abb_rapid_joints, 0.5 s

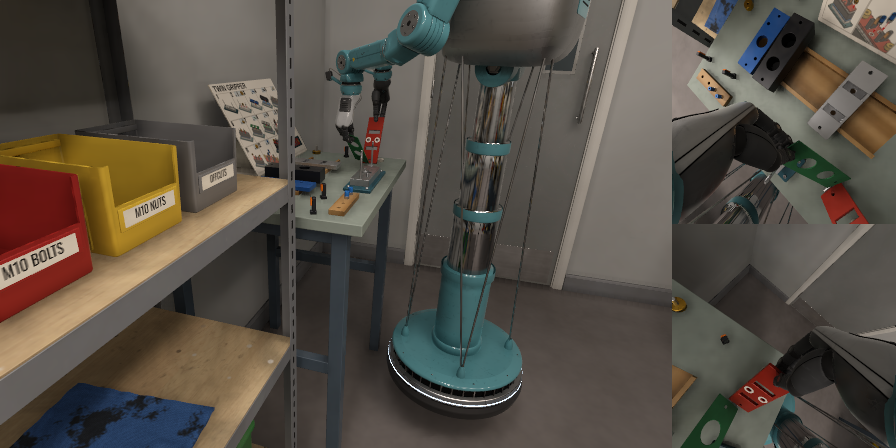R joints 36 2 -61 57 25 -84 129, 410 -52 999, -10 43 -90, 14 -89 -44, 0, tips 12 41 123, 21 52 125, 6 52 125. L joints 13 13 -28 74 20 -80 123, 380 160 972, 10 -62 -78, 16 -76 63, 0, tips 14 -43 123, 22 -49 125, 9 -52 125. Torso joints 648. Base. Camera -327 1280 1210, 52 -77 -37, -82 -57 3
T_ROB_R: MoveAbsJ [35.6,2.3,-61.4,56.6,24.8,-84.1,128.7], vmax, fine, tool0;
T_ROB_R: g_MoveTo 0.0;
T_ROB_R: Set_thumb [12.3,41.0,123.3];
T_ROB_R: Set_index [21.2,52.4,124.8];
T_ROB_R: Set_middle [5.6,52.2,124.9];
T_ROB_L: MoveAbsJ [12.8,12.9,-28.1,73.9,20.0,-80.0,122.6], vmax, fine, tool0;
T_ROB_L: g_MoveTo 0.0;
T_ROB_L: Set_thumb [13.8,-42.8,122.9];
T_ROB_L: Set_index [22.2,-48.6,124.6];
T_ROB_L: Set_middle [8.5,-52.0,125.0];
Set_torso [648.0];
Set_base [0.0,0.0,0.0];

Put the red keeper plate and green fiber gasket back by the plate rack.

T_ROB_R: MoveAbsJ [35.6,4.7,-60.4,63.1,25.4,-88.7,129.3], vmax, fine, tool0;
T_ROB_R: Set_thumb [22.3,71.0,108.3];
T_ROB_R: Set_index [19.7,36.4,117.3];
T_ROB_R: Set_middle [4.6,35.3,114.5];
T_ROB_L: MoveAbsJ [12.4,15.1,-28.5,79.4,21.6,-83.8,124.3], vmax, fine, tool0;
T_ROB_L: Set_thumb [19.9,-71.8,106.9];
T_ROB_L: Set_index [18.2,-31.6,115.6];
T_ROB_L: Set_middle [4.9,-38.8,117.6];
Set_base [0.0,-0.1,0.0];
